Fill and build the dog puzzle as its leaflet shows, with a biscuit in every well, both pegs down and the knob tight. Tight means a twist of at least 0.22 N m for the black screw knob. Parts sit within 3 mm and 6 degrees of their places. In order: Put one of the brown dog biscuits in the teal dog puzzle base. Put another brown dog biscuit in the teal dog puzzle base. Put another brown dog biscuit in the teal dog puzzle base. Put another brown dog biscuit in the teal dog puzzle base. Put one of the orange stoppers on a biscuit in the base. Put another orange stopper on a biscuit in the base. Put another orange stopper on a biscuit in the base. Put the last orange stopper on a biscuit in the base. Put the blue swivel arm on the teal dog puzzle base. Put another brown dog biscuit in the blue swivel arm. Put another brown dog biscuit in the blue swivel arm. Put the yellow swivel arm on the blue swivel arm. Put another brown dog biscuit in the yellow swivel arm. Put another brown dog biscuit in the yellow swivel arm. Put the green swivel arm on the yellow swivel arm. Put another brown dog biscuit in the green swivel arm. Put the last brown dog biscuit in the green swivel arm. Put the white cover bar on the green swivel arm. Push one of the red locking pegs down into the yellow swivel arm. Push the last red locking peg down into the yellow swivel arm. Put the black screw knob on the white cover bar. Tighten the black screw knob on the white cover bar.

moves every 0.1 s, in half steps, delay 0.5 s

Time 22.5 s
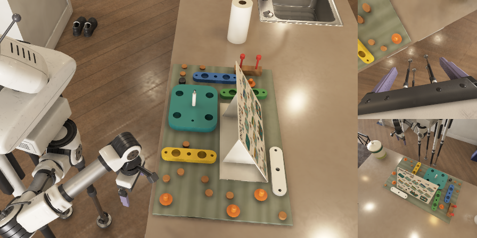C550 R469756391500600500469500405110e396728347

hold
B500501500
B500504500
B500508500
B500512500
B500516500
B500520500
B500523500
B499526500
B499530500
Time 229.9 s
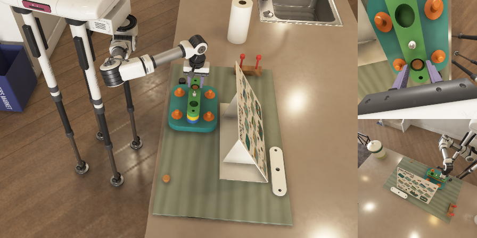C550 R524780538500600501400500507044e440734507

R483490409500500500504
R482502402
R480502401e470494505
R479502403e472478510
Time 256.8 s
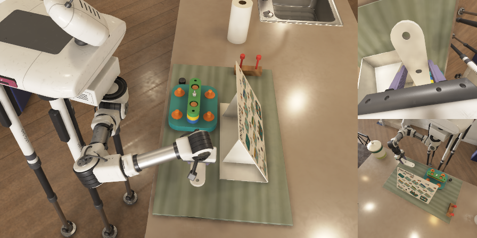C550 R524766428503594535400500507054e436738397

B485544500
B485544500
B485544501
B486543501
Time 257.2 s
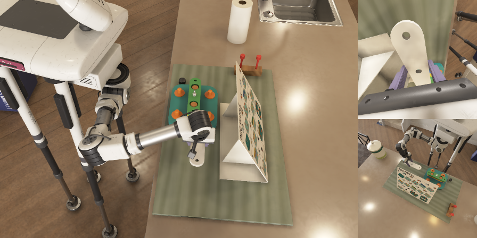C550 R524766448503594535400500507054e436738418

B486542500
B487540500
B487538500
B488537500
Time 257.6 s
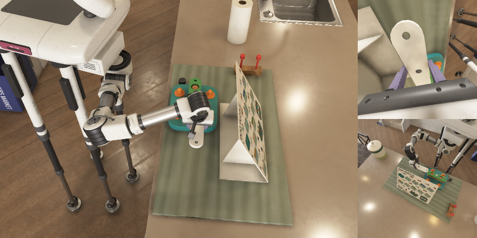C550 R524766469503594535400500507054e436738439

B488535500
B489533500
B489531501
B490528501
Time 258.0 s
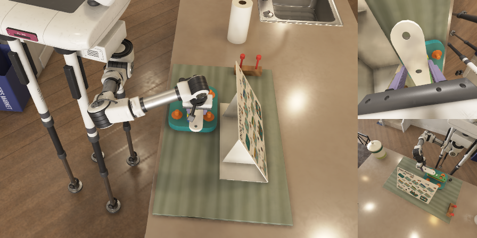C550 R524766488503594535400500507054e436738458

B491526500
B493523500
B494520500
B494517500
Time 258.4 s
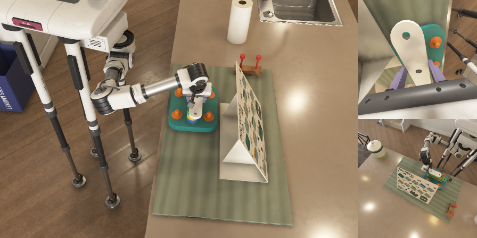C550 R524766504503594535400500507054e436738474

B495514500
B496511500
B498508500
B499504500
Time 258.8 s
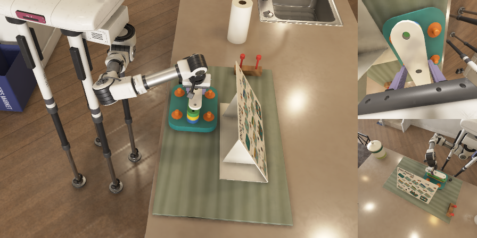C550 R524766516503594535400500507054e436738487

hold
hold
R497510496
R496520495500502500500
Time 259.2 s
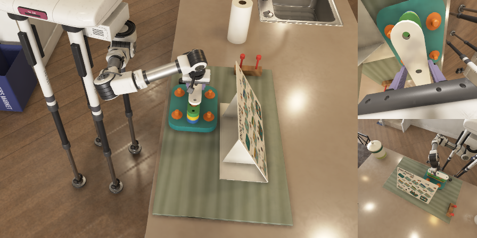C550 R524766522503594535400500507054e436738494

R496522495
R497520496
R499512497
hold
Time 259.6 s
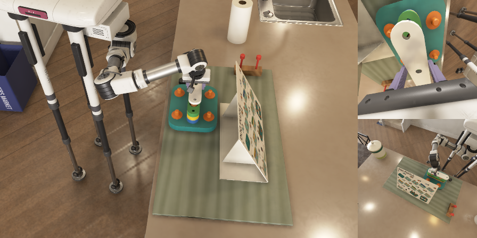C550 R524767522503594535400500507054e436738495

R498500499
hold
R500500500
hold
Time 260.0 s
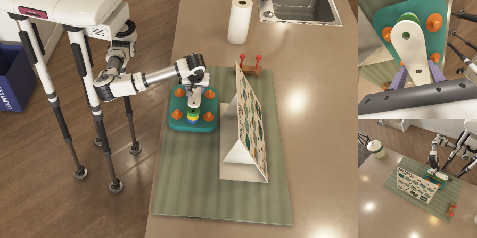C550 R523771522503594535400500508054e435741494

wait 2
R498502499
R499506497
R499508497
R499508497
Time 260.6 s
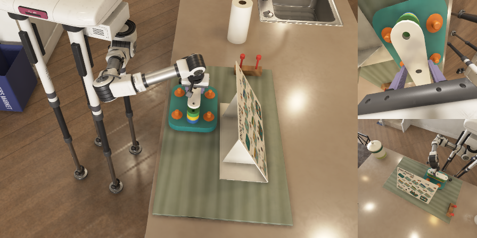C550 R523772522503594535400500508054e435741494

R498510499
R500510500
R500510500
R500508500
R500508500
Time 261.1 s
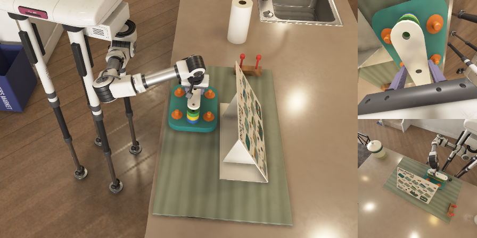C550 R523773521503594535400500508054e434742494

R502510501
R500510500
R500508500
R500508500
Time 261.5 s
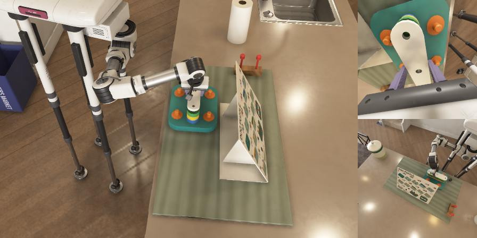C550 R523775521503594535400500508054e434743494

R500510500
R500510500
R500510500
R500508500
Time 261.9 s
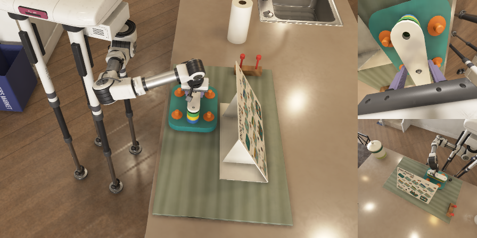C550 R523777521503594535400500508054e434744494

R500500500
hold
hold
hold
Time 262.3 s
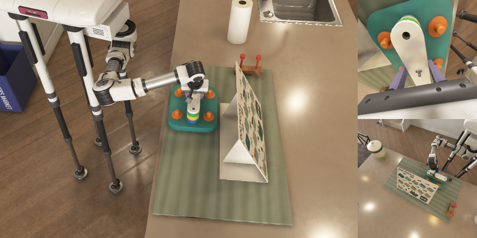C550 R523779521503594535400500508054e434746493

hold
R500500500500500500515
hold
hold
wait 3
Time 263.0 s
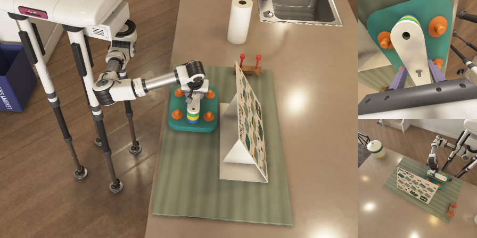C550 R523779521503594535400500508054e434746493

R500478500497500501500
R502454501496500500500
R508436515493500501503
R518430534490500502497
R530450559490500502500
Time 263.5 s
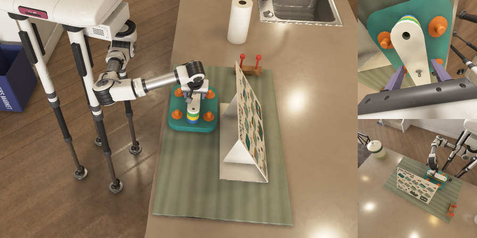C550 R523779521503594535400500508069e434746493

R540478578491500500495
R545490585491500500500
R547490586493500501494e567458520
R544492587493498501500
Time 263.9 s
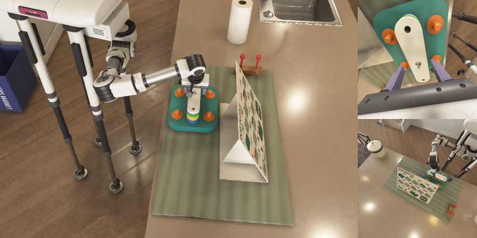C550 R524771522503595532400500508069e436740494

R544494587491500500500
R549494583491500500500e585482527
R554492581491500500496e595498530
R564494572491500500500
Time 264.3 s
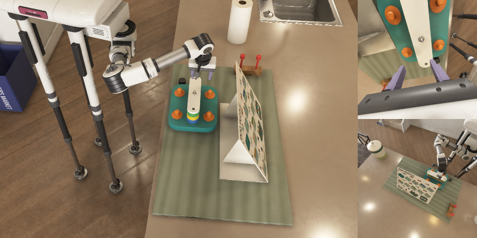C550 R532764538502597524400500508064e447731497

R570498564491500500500
R577498559491500500500
R581498557491500500496e597510556
R582500555491500500500e595520560
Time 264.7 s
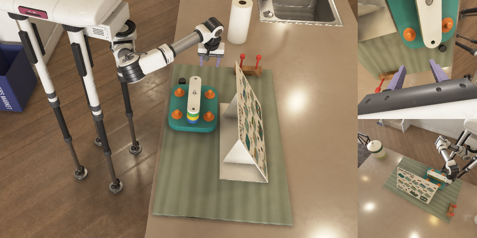C550 R542762557501598518400500507061e464723503

R582504555493500501500
R580502554491500500500
R577502552491498500494
R564522541494498499500
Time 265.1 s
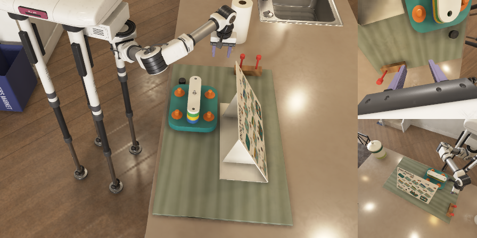C550 R557761572501599511400500507057e484720514

R547542527495500497500
R524548510
R506540501
R499522497
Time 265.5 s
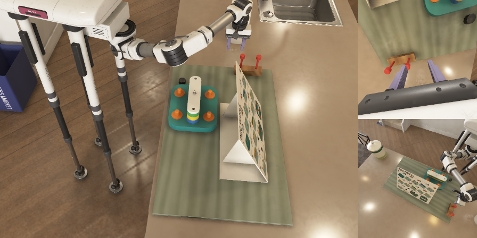C550 R574761584499600504400499507053e503722529

R499506497500500500503
hold
hold
R500500500500500500496
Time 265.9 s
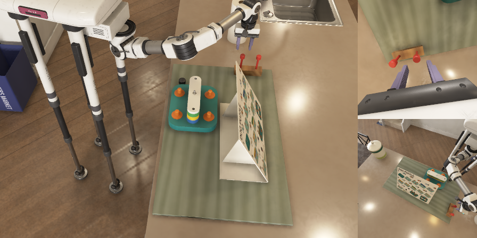C550 R584768591500600500400500507047e512726539

hold
hold
R500500500500500500506
hold
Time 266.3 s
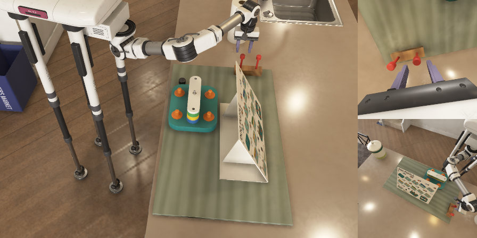C550 R584771591500600500400500507050e512727538

hold
hold
hold
hold
hold
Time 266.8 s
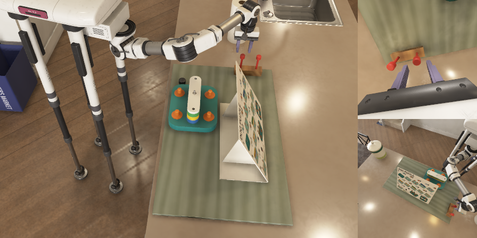C550 R584771591500600500400500507046e512727538

R501516498500500500503
R501532498500500500496
R501538498
R503534499
R503520499
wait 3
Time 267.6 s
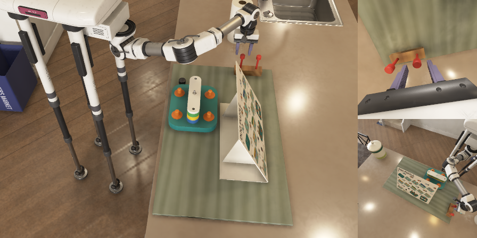C550 R584775590500600500400500507049e512728537

hold
hold
R500500500500500500495
hold
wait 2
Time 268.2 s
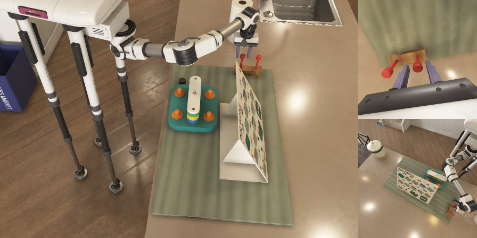C550 R585779590500600500400500507042e512731537

hold
R500500500500500500495
hold
R500500500500500500495
hold
R500500500500500500495
hold
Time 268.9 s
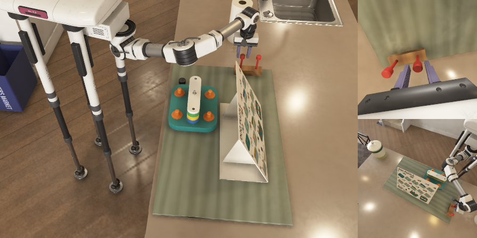C550 R585779590500600500400500507037e512730537

R500500500500500500495
hold
R500500500500500500495
hold
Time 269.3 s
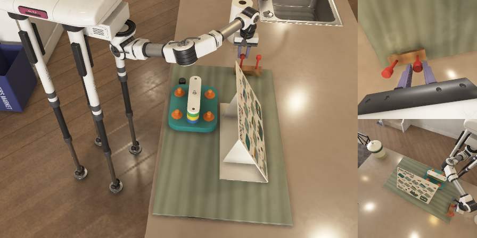C550 R585779590500600500400500507027e512731537

hold
R500480500
R500458500
R500436500
R495424497
R475428487
R455440474
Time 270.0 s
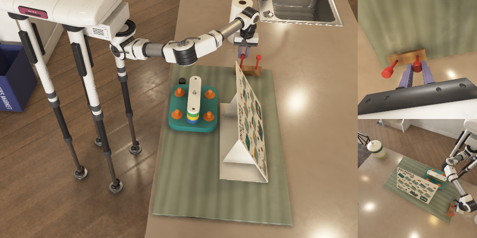C550 R585779590500600500400500507023e512731537

R440456464
R431470459
R430476456
R430476456
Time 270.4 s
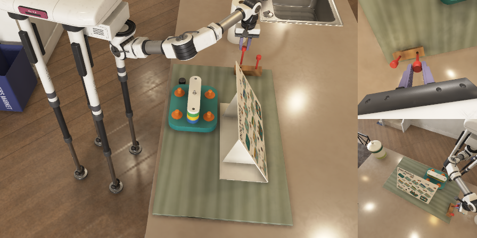C550 R584764590500600500400500507023e511725539

R429476455
R429476455
R430476454
R431476454
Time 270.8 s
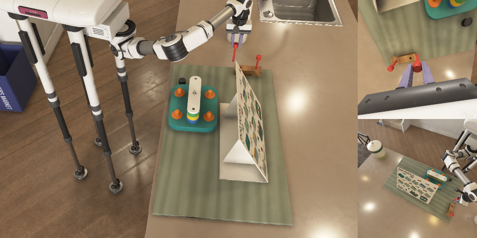C550 R570755581501600500400501507023e502719530

R433478455
R438480451
R447484442
R455492431
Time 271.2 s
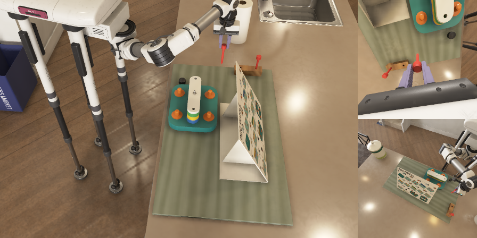C550 R557751573501600500400501507023e488716519

R468498424
R476500422
R476500422e451514481
R475500419
